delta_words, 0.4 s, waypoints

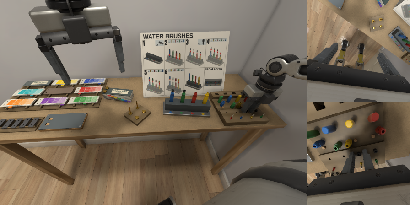R 407 409 367, 0 100 0, 100 0 6, 22. L -135 156 256, 0 100 0, 91 0 41, 110. Camera 448, 0 71 71, 100 0 0

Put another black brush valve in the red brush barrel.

R right 1 down 1 near 1 cw 1 close 22 L right 1
